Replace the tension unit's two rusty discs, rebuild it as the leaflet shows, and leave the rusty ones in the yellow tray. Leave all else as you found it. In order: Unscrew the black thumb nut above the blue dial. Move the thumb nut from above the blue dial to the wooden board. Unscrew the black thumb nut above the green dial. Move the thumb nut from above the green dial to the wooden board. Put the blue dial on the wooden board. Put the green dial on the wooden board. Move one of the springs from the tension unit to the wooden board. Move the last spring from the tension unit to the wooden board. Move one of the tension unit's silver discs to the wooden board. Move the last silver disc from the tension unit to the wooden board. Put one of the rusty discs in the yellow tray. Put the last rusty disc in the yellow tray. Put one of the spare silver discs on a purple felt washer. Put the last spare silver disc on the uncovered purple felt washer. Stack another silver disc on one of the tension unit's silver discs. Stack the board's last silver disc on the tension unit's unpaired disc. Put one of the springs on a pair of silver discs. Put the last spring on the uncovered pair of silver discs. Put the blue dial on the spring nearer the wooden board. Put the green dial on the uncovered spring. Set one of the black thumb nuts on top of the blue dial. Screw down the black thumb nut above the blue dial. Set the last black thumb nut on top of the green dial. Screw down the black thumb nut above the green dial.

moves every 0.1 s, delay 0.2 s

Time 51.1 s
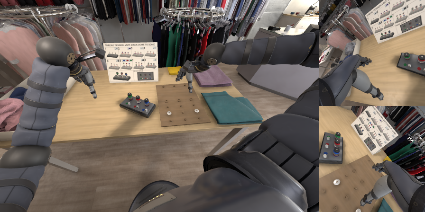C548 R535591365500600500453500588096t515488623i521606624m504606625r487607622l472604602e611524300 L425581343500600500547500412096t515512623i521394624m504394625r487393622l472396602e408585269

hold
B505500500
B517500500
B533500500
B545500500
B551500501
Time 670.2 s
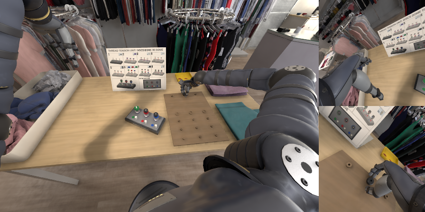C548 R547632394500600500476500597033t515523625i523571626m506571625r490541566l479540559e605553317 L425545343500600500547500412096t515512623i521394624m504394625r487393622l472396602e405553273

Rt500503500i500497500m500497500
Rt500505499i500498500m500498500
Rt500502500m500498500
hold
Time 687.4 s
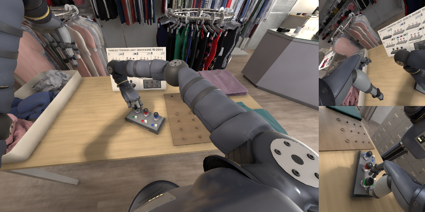C548 R468617349499600499572500430034t515522624i524572626m506571625r490540566l479539560e517556334 L425545343500600500547500412096t515512623i521394624m504394625r487393622l472396602e406553274

hold
Ri499497499
Rt500501500
Rt500506499i499496499m500497499r500500499l500500499
Rt500503500i500497500m501496500r500500501l501500500
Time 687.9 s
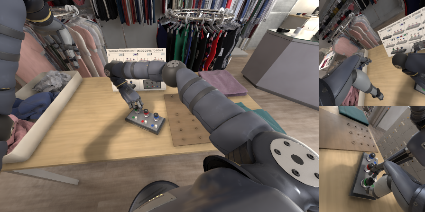C548 R468618349500600500578500438033t515523624i524570625m506571625r490540566l479539560e515556333 L425546343500600500547500412096t515512623i521394624m504394625r487393622l472396602e406554274

Rt500503500i500499500m500498500r499500500
Rt501509498i500496499m500496499r500500498l500500498
Rt500501500i500500501m500499500r501500500l500499500
Rt500506499i500498500m500497499r500500499l500500499
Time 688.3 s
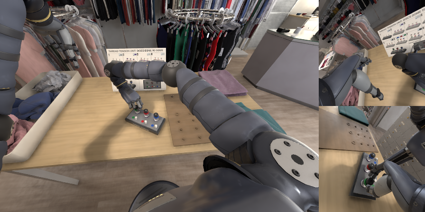C548 R468618349500600500578500438025t515527624i523567625m506568625r490540566l479539559e515556333 L425546343500600500547500412096t515512623i521394624m504394625r487393622l472396602e406554274

Rt501511497i499495499m500495499r500500497l500500498
Rt501513496i499494498m500494498l501500497
Rt501514496i499494498m500494498r500500497l501501497
Rr500500497
Ri500494499l500500498
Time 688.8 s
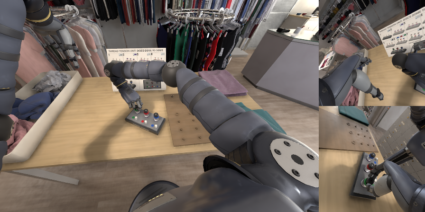C548 R468618349500600500578500438019t515530623i523564625m506564624r490540562l479539557e515556332 L425546343500600500547500412096t515512623i521394624m504394625r487393622l472396602e406554274

Rt501514496m500495499r500500497l500500498
Rl500500498
Rr500501498l500501498
hold
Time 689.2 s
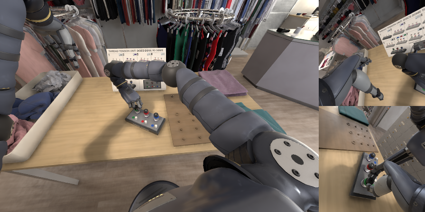C548 R468618349500600500578500438018t515530623i524563625m506563624r490540559l479540553e515556333 L425546343500600500547500412096t515512623i521394624m504394625r487393622l472396602e406554274

R501500499
R501500499500504501500r499501499l500501499
R501500500500511500500
R501500500500520500500
R500500499500529500500t503515496r500502499
